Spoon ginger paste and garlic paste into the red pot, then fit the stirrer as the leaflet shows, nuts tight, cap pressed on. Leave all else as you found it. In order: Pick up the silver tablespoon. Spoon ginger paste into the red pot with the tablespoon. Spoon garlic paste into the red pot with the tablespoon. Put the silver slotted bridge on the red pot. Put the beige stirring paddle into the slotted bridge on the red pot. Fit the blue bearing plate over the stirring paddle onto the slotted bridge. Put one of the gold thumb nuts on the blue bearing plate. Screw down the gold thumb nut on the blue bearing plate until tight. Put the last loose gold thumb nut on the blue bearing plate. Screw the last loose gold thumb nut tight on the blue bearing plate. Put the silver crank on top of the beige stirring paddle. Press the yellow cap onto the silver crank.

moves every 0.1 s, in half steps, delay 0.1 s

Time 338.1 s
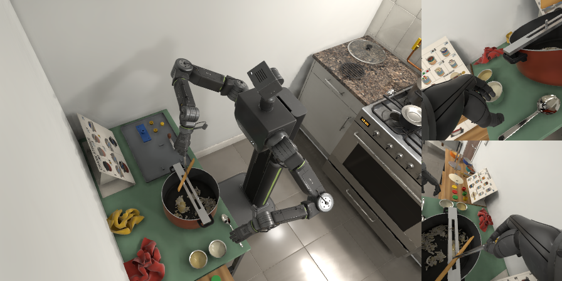C553 R491803454500600501472501404000t514535604i514547605m506538553r492536547l481535543e482761552 L556871387489597521588500548035t513485605i518437605m503437605r490436602l476434592e653830413

R531498441498462501500e500510440
R528498449498462501500e501512446
R523496457498462501500e501514453
R520496466497462499500e499520459
R516496475497462499500
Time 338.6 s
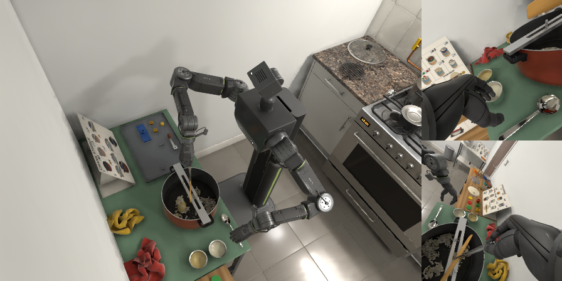C553 R496803441500600500500500400000t513534604i514546605m506538553r492536547l481535543e482763539 L556871387489597521588500548035t513485605i518437605m503437605r490436602l476434592e653830413

R513498483499460498500
R508498491500460500500
R506498494500462500500
R503498498498462501500
R503498501498466501500
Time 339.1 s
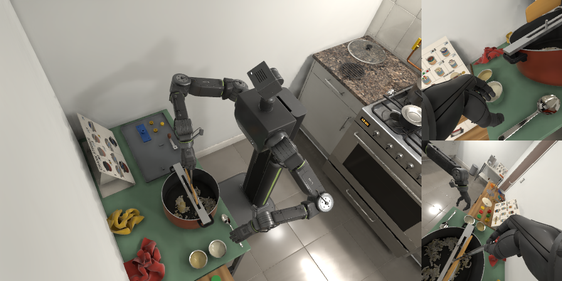C553 R498803437500600500529500404000t513534604i514546605m506538553r492536547l481535543e481769533 L556871387489597521588500548035t513485605i518437605m503437605r490436602l476434592e653830413

hold
R502498503500490500500
R502498503
hold
hold
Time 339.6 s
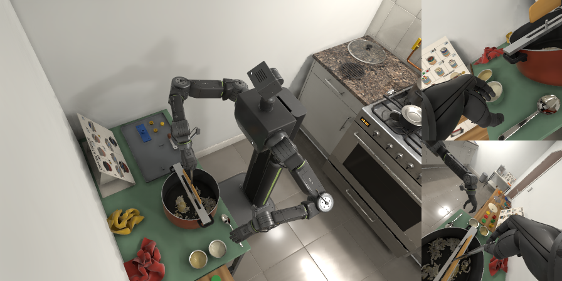C553 R499803437500600500541500409000t513534604i514546605m506538553r492536547l481535543e481772531 L556871387489597521588500548035t513485605i518437605m503437605r490436602l476434592e653830413

hold
hold
R500498504
hold
R501498506
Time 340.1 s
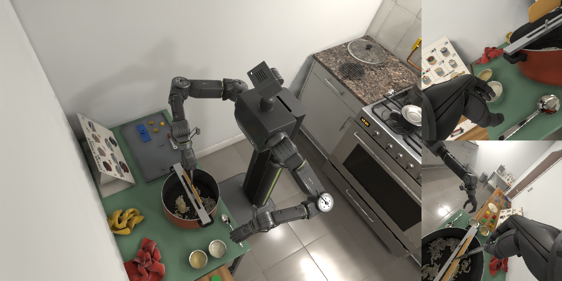C553 R499803437500600500540500409000t513534604i514546605m506538553r492536547l481535543e481772531 L556871387489597521588500548035t513485605i518437605m503437605r490436602l476434592e653830413

hold
R500496504
hold
hold
R502498503
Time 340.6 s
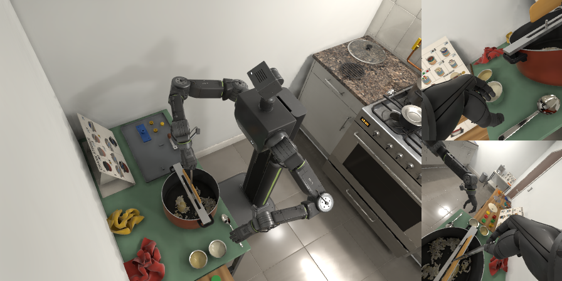C553 R498803437500600500540500409000t513534604i514546605m506538553r492536547l481535543e481772531 L556871387489597521588500548035t513485605i518437605m503437605r490436602l476434592e653830413

hold
Rt502509497
hold
hold
hold
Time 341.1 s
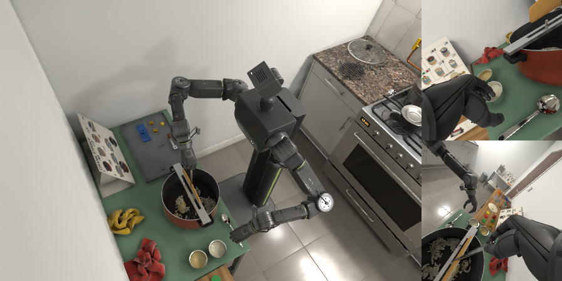C553 R499803437500600500540500409000t513534604i514546605m506538553r492536547l481535543e481772531 L556871387489597521588500548035t513485605i518437605m503437605r490436602l476434592e653830413

hold
hold
Rt502510496
hold
hold
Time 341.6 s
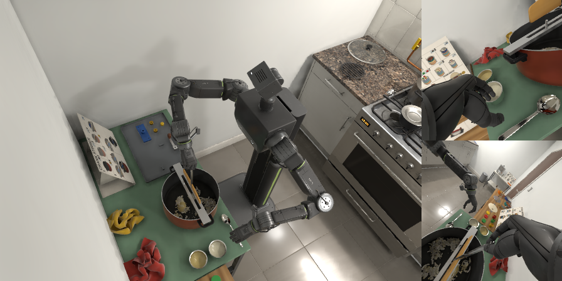C553 R499803437500600500540500409000t513534604i514546605m506538553r492536547l481535543e481772531 L556871387489597521588500548035t513485605i518437605m503437605r490436602l476434592e653830413

hold
hold
hold
hold
hold
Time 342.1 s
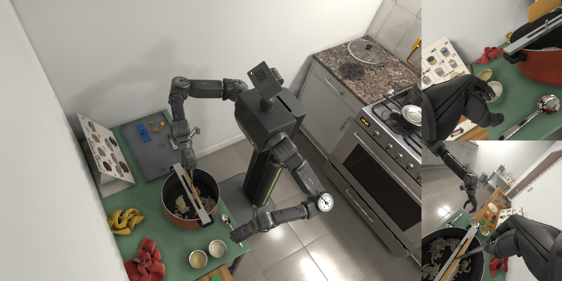C553 R499803437500600500540500409000t514534604i514546605m506538553r492536547l481535543e481772531 L556871387489597521588500548035t513485605i518437605m503437605r490436602l476434592e653830413

hold
hold
hold
hold
hold
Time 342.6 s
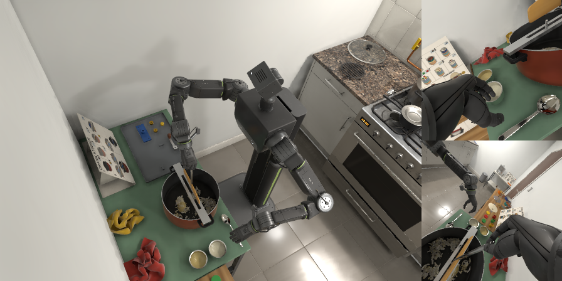C553 R499803437500600500540500409000t514534604i514546605m506538553r492536547l481535543e481772531 L556871387489597521588500548035t513485605i518437605m503437605r490436602l476434592e653830413

hold
hold
hold
hold
hold
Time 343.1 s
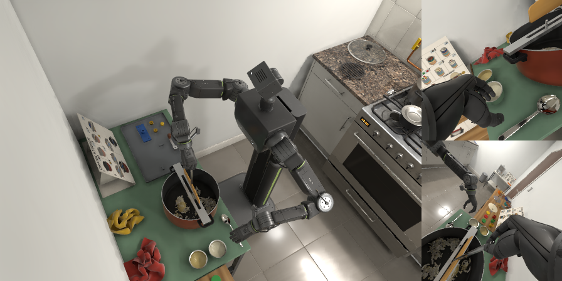C553 R499803437500600500540500409000t514534604i514546605m506538553r492536547l481535543e481772531 L556871387489597521588500548035t513485605i518437605m503437605r490436602l476434592e653830413

hold
hold
hold
hold
hold
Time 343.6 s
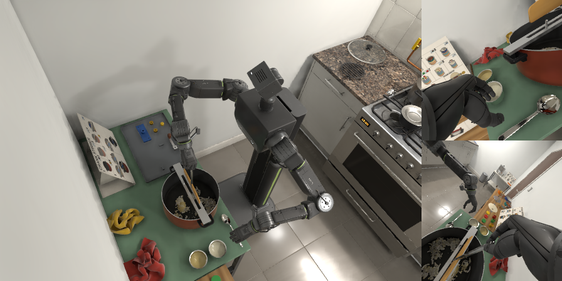C553 R499803437500600500540500409000t514534604i514546605m506538553r492536547l481535543e481772531 L556871387489597521588500548035t513485605i518437605m503437605r490436602l476434592e653830413

hold
hold
hold
hold
hold
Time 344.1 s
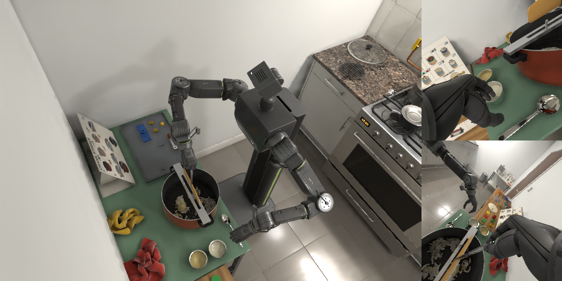C553 R499803437500600500540500409000t514534604i514546605m506538553r492536547l481535543e481772531 L556871387489597521588500548035t513485605i518437605m503437605r490436602l476434592e653830413

hold
hold
hold
hold
hold
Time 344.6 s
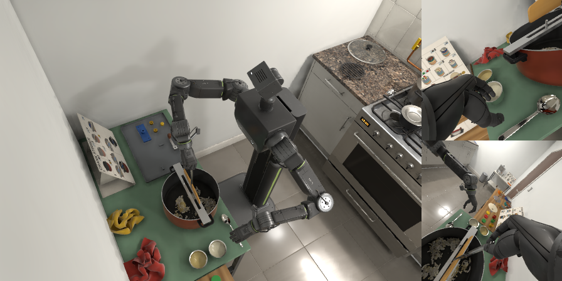C553 R499803437500600500540500409000t514534604i514546605m506538553r492536547l481535543e481772531 L556871387489597521588500548035t513485605i518437605m503437605r490436602l476434592e653830413

hold
hold
hold
hold
Rt500509497i501490496
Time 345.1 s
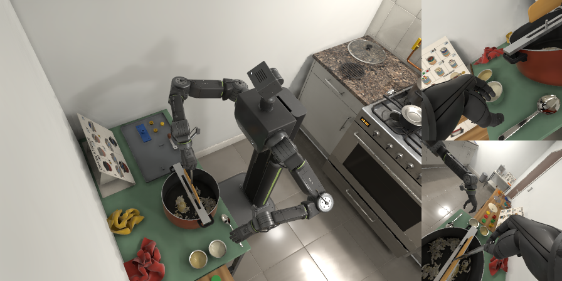C553 R499803437500600500540500409000t514534604i514546605m506538553r492536547l481535543e481772531 L556871387489597521588500548035t513485605i518437605m503437605r490436602l476434592e653830413

hold
hold
hold
hold
hold
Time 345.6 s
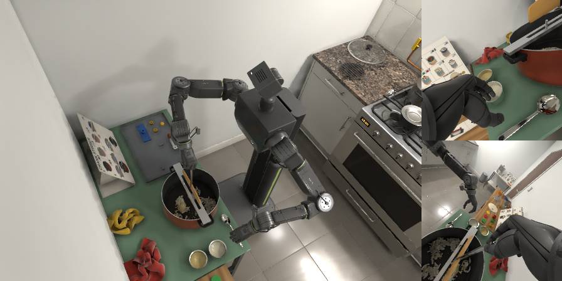C553 R499803437500600500540500409000t513534604i514546605m506538553r492536547l481535543e481772531 L556871387489597521588500548035t513485605i518437605m503437605r490436602l476434592e653830413

Rt502510496
hold
hold
hold
hold
